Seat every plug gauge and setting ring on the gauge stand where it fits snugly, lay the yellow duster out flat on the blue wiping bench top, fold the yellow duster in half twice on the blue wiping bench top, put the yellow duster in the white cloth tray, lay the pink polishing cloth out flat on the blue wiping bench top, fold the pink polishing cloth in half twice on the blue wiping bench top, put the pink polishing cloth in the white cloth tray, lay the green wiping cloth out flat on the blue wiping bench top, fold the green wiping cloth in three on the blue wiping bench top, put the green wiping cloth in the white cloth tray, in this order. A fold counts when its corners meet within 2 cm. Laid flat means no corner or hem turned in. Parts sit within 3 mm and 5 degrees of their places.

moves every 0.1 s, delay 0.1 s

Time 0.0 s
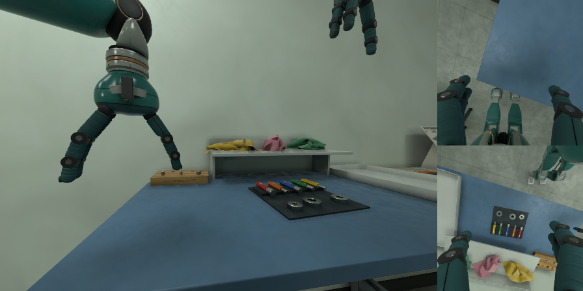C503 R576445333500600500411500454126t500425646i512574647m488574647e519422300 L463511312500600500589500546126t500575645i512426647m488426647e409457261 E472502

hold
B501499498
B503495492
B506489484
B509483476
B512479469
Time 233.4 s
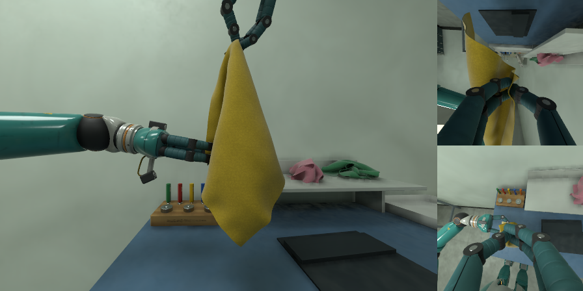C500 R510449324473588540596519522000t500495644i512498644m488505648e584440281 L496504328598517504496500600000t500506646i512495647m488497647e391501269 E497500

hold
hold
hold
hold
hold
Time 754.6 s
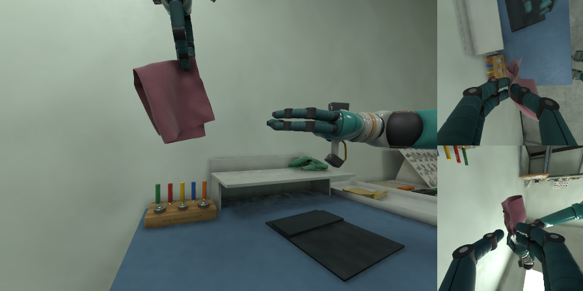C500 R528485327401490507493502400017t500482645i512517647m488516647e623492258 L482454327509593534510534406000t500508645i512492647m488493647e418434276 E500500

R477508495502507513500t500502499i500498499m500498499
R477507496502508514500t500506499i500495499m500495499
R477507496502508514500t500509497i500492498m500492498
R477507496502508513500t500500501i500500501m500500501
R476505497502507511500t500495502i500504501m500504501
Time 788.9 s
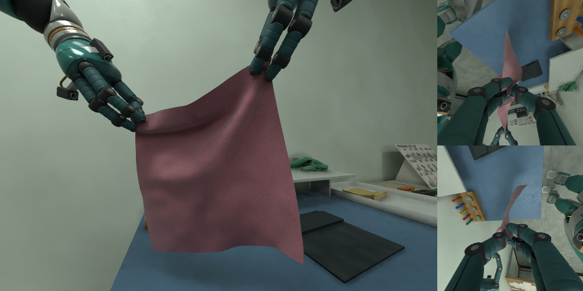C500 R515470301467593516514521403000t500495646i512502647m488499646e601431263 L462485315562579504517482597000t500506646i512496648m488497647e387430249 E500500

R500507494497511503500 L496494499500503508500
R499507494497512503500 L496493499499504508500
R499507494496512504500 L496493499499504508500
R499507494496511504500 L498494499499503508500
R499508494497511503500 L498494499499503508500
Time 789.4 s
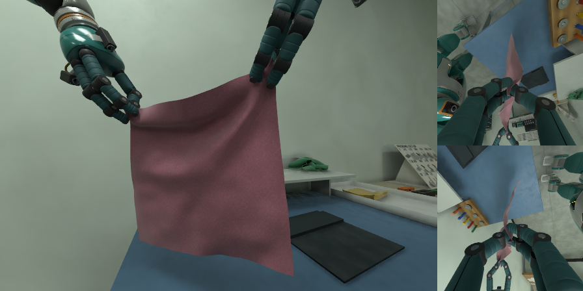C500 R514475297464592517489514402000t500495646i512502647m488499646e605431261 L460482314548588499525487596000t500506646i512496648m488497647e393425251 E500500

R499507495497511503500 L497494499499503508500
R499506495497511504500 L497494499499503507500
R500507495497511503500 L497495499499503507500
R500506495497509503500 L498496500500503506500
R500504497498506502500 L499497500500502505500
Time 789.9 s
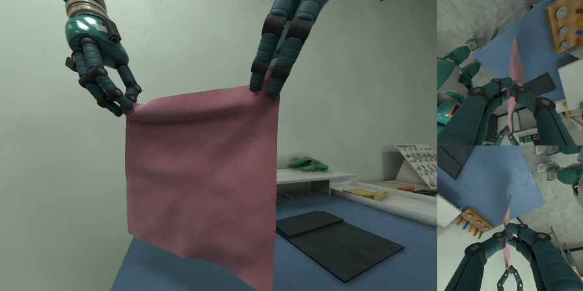C500 R514478295463591520469508405000t500495646i512502647m488499647e606431259 L458479314536593495532492594000t500506646i512496648m488497647e398421253 E500500

R500502498499503501500
hold
hold
hold
R500500500
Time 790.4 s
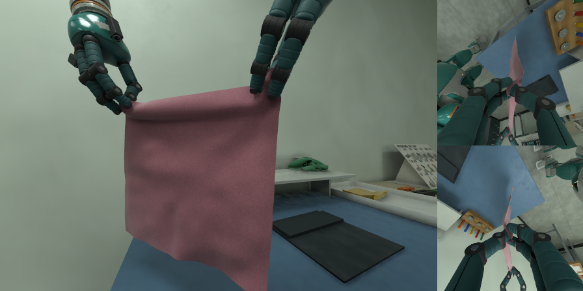C500 R514479294462590520467507406000t500495646i512502647m488499647e607431259 L458478314534594495533493594000t500506646i512496648m488497647e399421253 E500500

hold
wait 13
B500501498
B499504494
B497508490
B496511485
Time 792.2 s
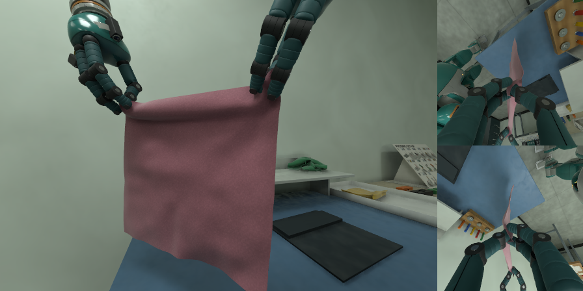C500 R514479294462590520467507406000t500495646i512502647m488499647e606431258 L458478314534594495533493594000t500506646i512496648m488497647e398421253 E500500

B495515480
B494518476
B494521472
B493524468
B492527463
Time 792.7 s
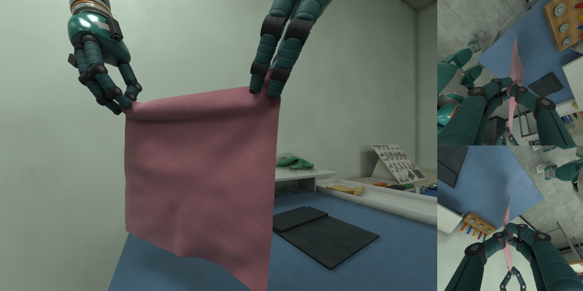C500 R514480293462590521465507406000t500495646i512502647m488499647e607433256 L459480314534594494535493594000t500506646i512496648m488497647e399422254 E500500

B491529460
B491532457
B490534455
B490535452
B489537450
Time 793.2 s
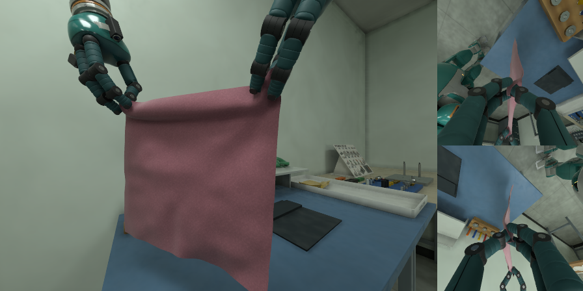C500 R512481293463590522462507408000t500495646i512502647m488500647e602434250 L457481315534594493538493592000t500506646i512496647m488497647e394423259 E500500

B489538448
B489539447
B489540446
B488540446
B488540446
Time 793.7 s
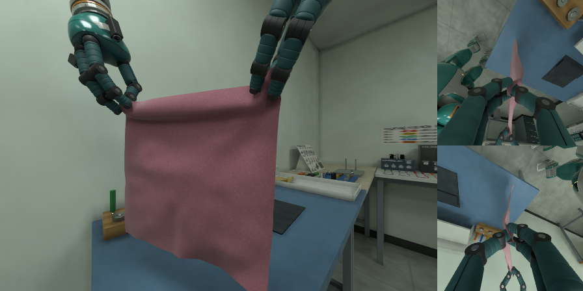C500 R513481294463590522463507407000t500495646i512502647m488500647e603434252 L458481317534594493537493593000t500506646i512496647m488498647e395423260 E500500

B489540447
B489539447
B489538448
B489537450
B490536452
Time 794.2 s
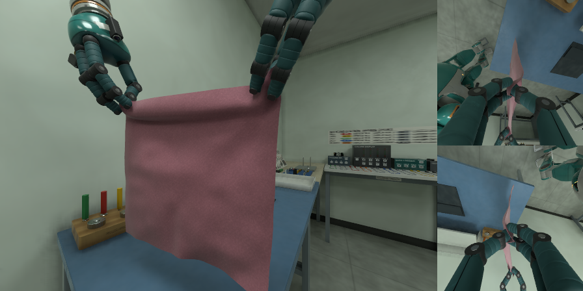C500 R514480290463590522463507407000t500495646i512502647m488500647e604433248 L459480312534594493537493593000t500506646i512496647m488498647e397422255 E500500

B491533455
B491531458
B491529461
B492526464
B493523469
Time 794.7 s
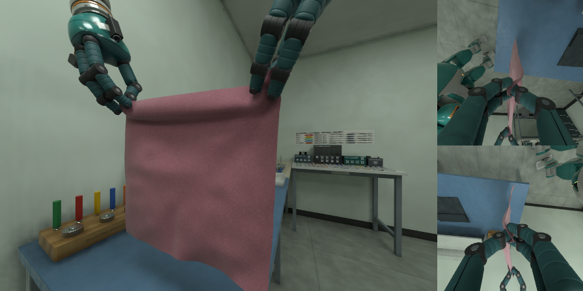C500 R513481290463590521465507407000t500495646i512502647m488500647e605434252 L458481311534594494535493593000t500506646i512496647m488498647e398423252 E500500

B494520473
B494517477
B495514481
B497511485
B498507490
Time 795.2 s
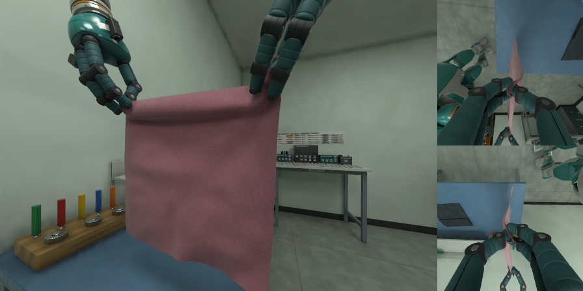C500 R516481292463590521466507406000t500495646i512502647m488500647e608434255 L460481313534594494534493594000t500506646i512496647m488498647e400423253 E500500

B499503495
hold
hold
hold
hold
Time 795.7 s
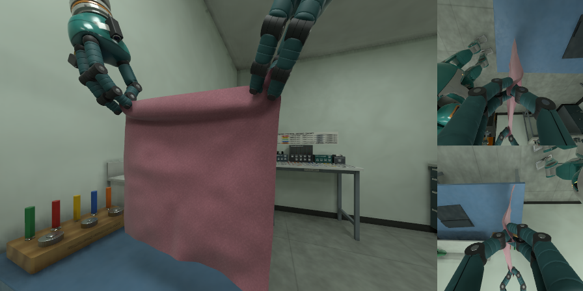C500 R514482293463590521466507406000t500495646i512502647m488500647e606435256 L458482314534594494534493594000t500506646i512496647m488498647e398424254 E500500

hold
hold
E500504
E500524
E500553
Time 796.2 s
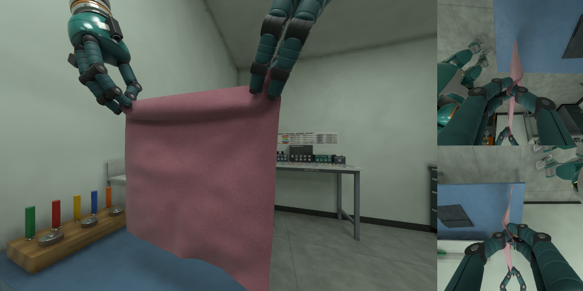C500 R514482293463590521466507406000t500495646i512502647m488500647e606435256 L458482314534594494534493594000t500506646i512496647m488498647e398424254 E500501

E500580
E500590
E500578
E500549
hold
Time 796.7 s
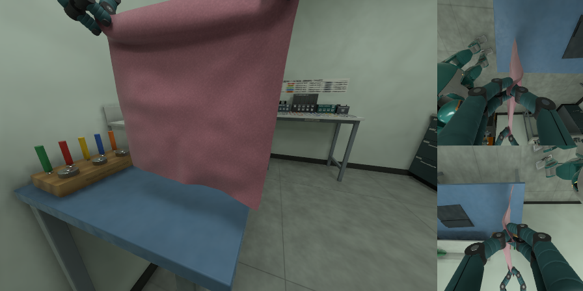C519 R518474292462590520467507406000t500495646i512502647m488500647e610427257 L462474312534594495533493594000t500506646i512496647m488498647e402416252 E500523

hold
hold
hold
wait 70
R500504498 L500504498
R499509496499500500500 L500509497499500500500
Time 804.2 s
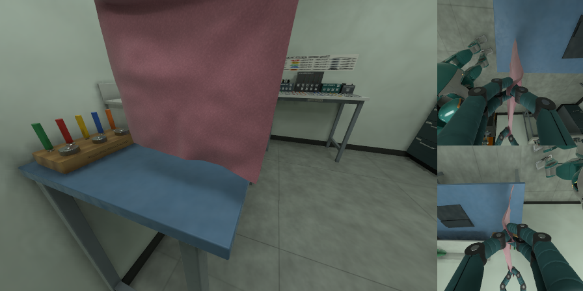C526 R514471291462590520467507406000t500495646i512502647m488500647e607424256 L458471311534594495534493594000t500506646i512496647m488498647e399413251 E500526

R498515494498500501500 L500515495498500501500
R498518493497501501500 L500519494497500501500
R500521494497501501500 L500521494
R501522496 L500521496498501500500
R501523499498500501500 L500522499498501501500
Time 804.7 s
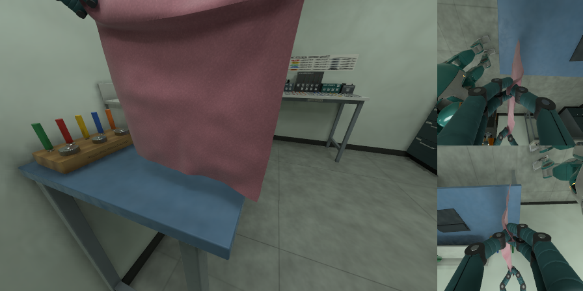C526 R514481288461591517466503406000t500495646i512502647m488500647e608427257 L458480309533594491534497594000t500506646i512496647m488498647e397416252 E500526

R501523503 L501522502498500501500
R503523506 L502522507
R504521509499500501500 L503521510499500500500e509505512
R505519512 L504518512
R505517515 L505516514
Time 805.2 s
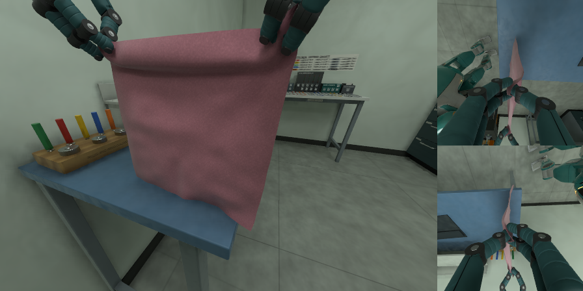C526 R515491290460591515466501406000t500495646i512502647m488500647e609432259 L459491311532594488534500594000t500506646i512496647m488498647e399419257 E500526

R505517516 L506517515
R505515518 L506516516
R506514517 L506515516
R507513515 L506515516
R507513514 L506514516
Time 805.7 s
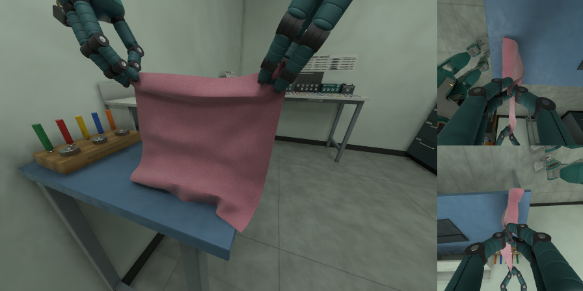C526 R517501299460590515466500406000t500495646i512502647m488500647e609438262 L462500319532594488534500594000t500506646i512496647m488498647e405424265 E500526

R506513515 L506514517501500500500
R506514516501501499500 L506515517
R506515517 L505515517
R507515517501500500500e499506504 L505515517501500500500
R507514517 L505514518
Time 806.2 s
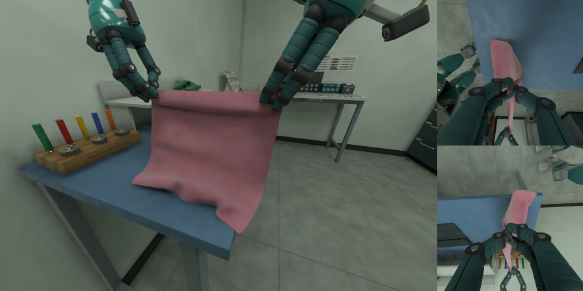C526 R521509308461591516465501406000t500495646i512502647m488500647e609443265 L465509329532594489534500594000t500506646i512496647m488498647e412433274 E500526

R507512517501500500500 L505514518502500499500
R507511518502500499500 L505512518
R508511518 L505512518502500500500
R508511517502501499500 L507511518502500500500
R508510518503501499500 L508510519503500499500
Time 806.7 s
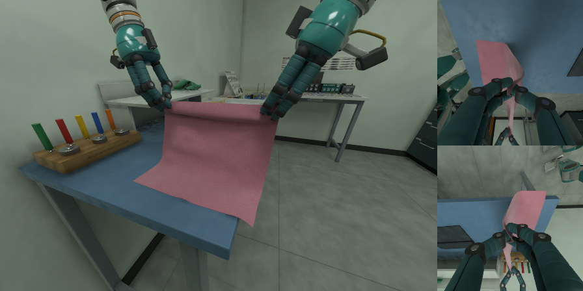C526 R525515317461591517466503406000t500495646i512502647m488500647e608446267 L468515337533594491534497594000t500506646i512496647m488498647e417439278 E500526

R508509519503500499500 L507508519503499499500
R507508519503500499500 L507507519504499499500
R507507519504500498500 L507507519504500499500
R507506520505500498500 L507506520505500498500
R506505520505500498500 L507506519505500498500
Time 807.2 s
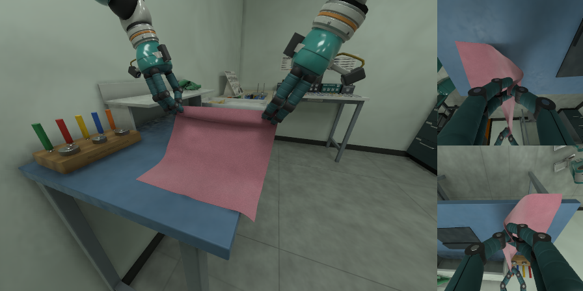C526 R529519327463590522466509406000t500495646i512502647m488500647e607450269 L472519348535594496534491594000t500506646i512496647m488498647e424447283 E500526

R506503516504501499500 L505505515504500499500
R505501510503501499500 L504503510503500499500
R503500505 L502500505
L500500501501500500500
hold
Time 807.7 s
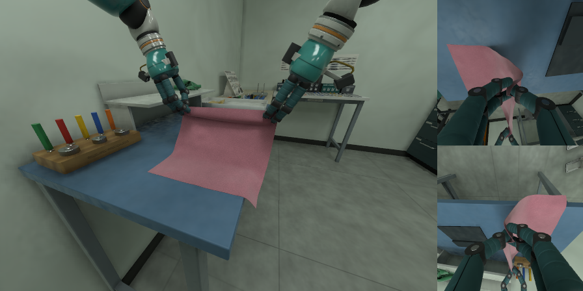C526 R531521334465589528466516407000t500495646i512502647m488500647e606451270 L475521355537593502534485593000t500506646i512496647m488498647e429452285 E500526

hold
hold
R500504502 L499503502
R499508503 L498507503
R497513502 L497513501
R496515500e496503504 L496514499
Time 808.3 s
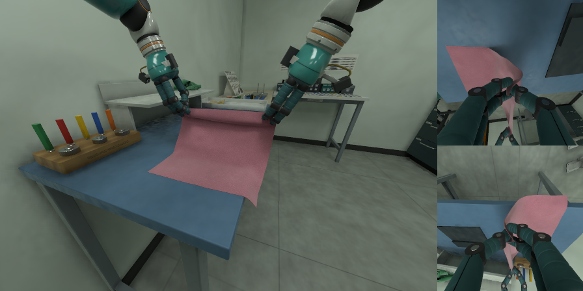C526 R531523335465589528466516407000t500495646i512502647m488500647e605453271 L474524355537593502534485593000t500506646i512496647m488498647e429454285 E500526

R495513494 L495511494e492495498
R494508488 L494507488
R494505485501500500500 L494504486501500500500
R494504484 L494505484
R495505484501500500500 L494506484501500499500
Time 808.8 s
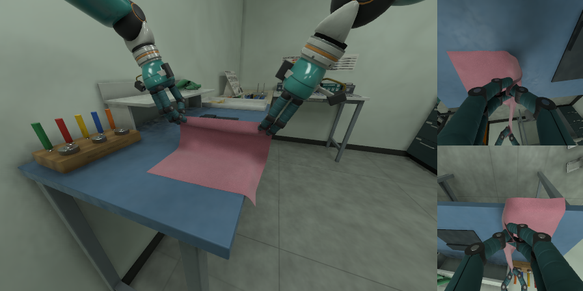C526 R528528331465589529466516407000t500495646i512502647m488500647e605453271 L472528351537593502534484593000t500506646i512496647m488498647e424450284 E500526

R495505484 L494506484
R495506484501500499500 L495506485501500500500
R495507485501500499500 L495506486502500500500
R494508486502500499500 L495507486
R494509487 L494508487502500499500
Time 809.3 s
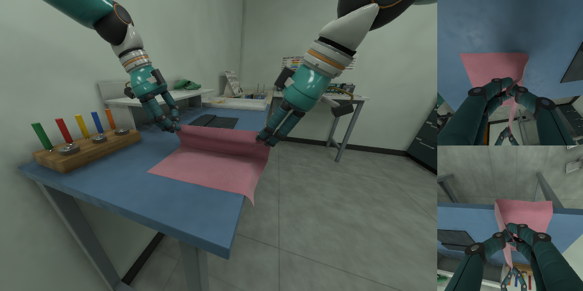C526 R525531323466589530466519408000t500495646i512502647m488500647e606452271 L469531343538592505533481592000t500506646i512496647m488498647e415446280 E500526

R494511487501500500500 L495509488502500499500
R494512488502500499500e497503502 L495511488502500499500
R495513488502500499500 L496511488
R496511489502500499500 L496511488502500499500
R498511489 L497512490
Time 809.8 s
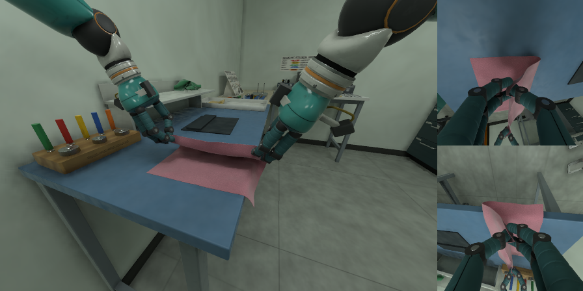C526 R522537316467588534466523409000t500495646i512502647m488500647e605455272 L466536336539592508533478592000t500506646i512496647m488498647e409445277 E500526

R498507492502500500500 L498508492501500500500
L500504496
R500501499
hold
hold
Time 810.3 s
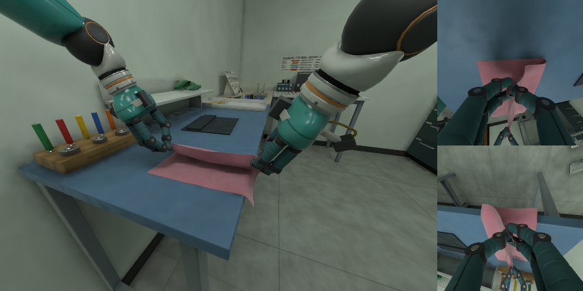C526 R521541313468588536466525409000t500495646i512502647m488500647e605458272 L466540333540591509533476591000t500505646i512496648m488498647e407445277 E500526

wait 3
R499502499 L498502498501500500500
R498504498 L497504497
R498507497 L496505496
R497508497501500499500 L496506496501500499500
R496508496 L496507496
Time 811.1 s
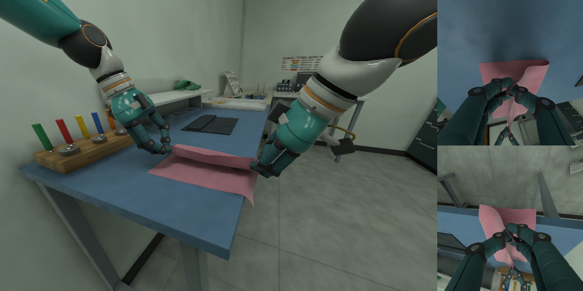C526 R521543312468588536466525409000t500495646i512502647m488500647e604460273 L465542332540591510533475591000t500505646i512496648m488498647e406445276 E500526

R496508496 L497507496
R497508496 L497508495
R498508496e498504503 L498508495
R498507497 L498507496
R499506498 L498506496
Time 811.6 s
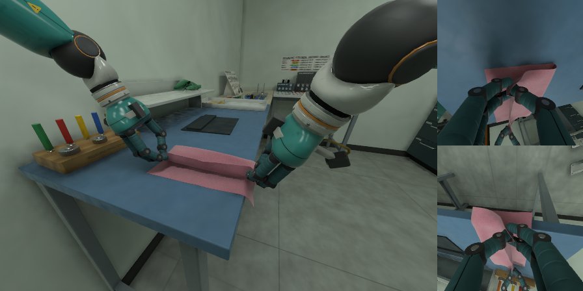C526 R519547310468588536467526409000t500495645i512502647m488500647e603463274 L463546329541591511533475591000t500505646i512496648m488498647e404447276 E500526

hold
R500501499
hold
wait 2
R500500499 L499500499
R499501498 L498500498
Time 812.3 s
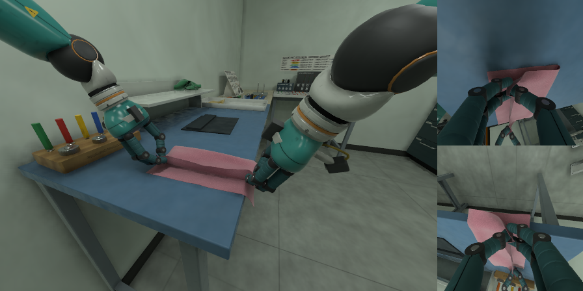C526 R519548309469588536467526409000t500495645i512502647m488500647e603463275 L463547328541591511533474591000t500505646i512496648m488498647e404447276 E500526

R499501497 L497500497
R499501497 L497500496
R499500497 L498500495
R499500496 L498500495
R499500497 L499500496
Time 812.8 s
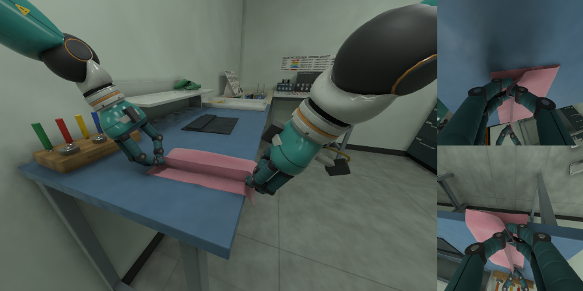C526 R518548308469588536467526409000t500495645i512502647m488500647e603464275 L462547327541591511533474591000t500505646i512496648m488498647e403446275 E500526

R499500498 L499500497
hold
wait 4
Rt500514492i500488494m500489494 Lt500483491i500513493m500512494
Rt500506496i500496497m500498497 Lt500492495i500505496m500504497
Rt500493499i500509499m500510499 Lt500506498i500493498m500491499
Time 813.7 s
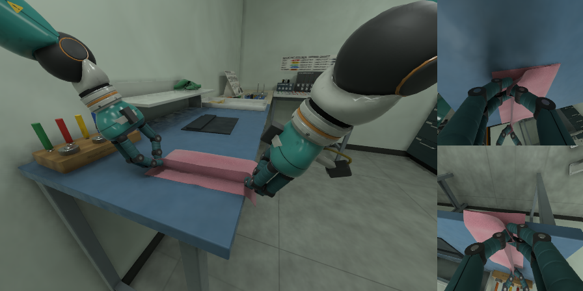C526 R518548307468588536467526409000t500495645i512502647m488501647e603464275 L461547325541591511533474591000t500505646i512496647m488497647e402445274 E500526

Rt500486500i500515499m500517500 Lt500513499i500487499m500485499
Rt500484501i500515500m500517501 Lt500514500i500486500m500485500
Rt500489501m500512501 Lt500510501i500490501
Rt500496500i500504500m500505500 Lt500504501i500496501m500496501
Ri500501500m500501500
